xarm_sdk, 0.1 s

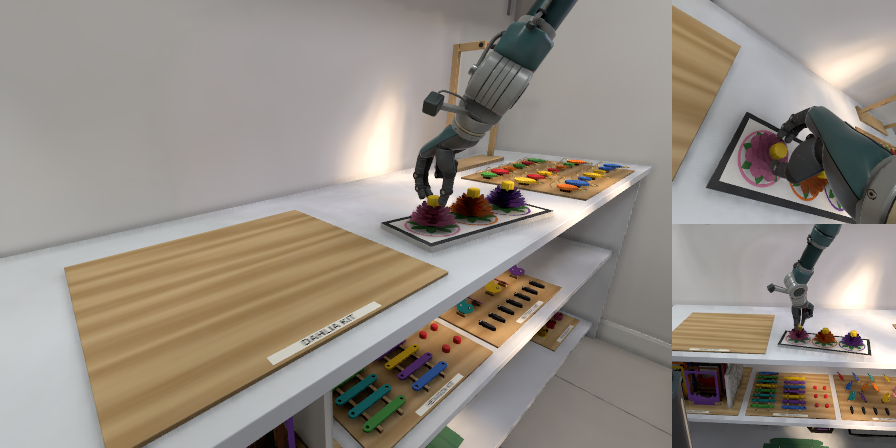R 319 -479 78, 0 0 -100, 85 -53 0, 35, tips 15 22 124, 23 71 126, 6 72 125, -10 40 66, -22 39 59. Base. Camera 100 158 261, 54 -77 -35, -82 -57 -2
arm.set_servo_cartesian([318.8, -479.3, 78.4, -179.8, -0.2, 58.0])
arm.set_gripper_position(311)
arm.move_thumb(15.0, 21.5, 124.4)
arm.move_index(23.4, 71.5, 125.5)
arm.move_middle(6.1, 71.8, 125.4)
arm.move_ring(-10.2, 40.3, 66.0)
arm.move_little(-21.5, 39.4, 59.5)
base.move(0.0, 0.0, 0.0)

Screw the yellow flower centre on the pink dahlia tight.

arm.set_servo_cartesian([319.9, -479.4, 77.7, -179.9, -0.2, 58.0])
arm.set_gripper_position(315)
arm.move_thumb(15.0, 21.6, 124.4)
arm.move_middle(6.1, 71.9, 125.3)
arm.move_ring(-10.3, 40.4, 65.4)
arm.move_little(-21.7, 39.5, 59.0)
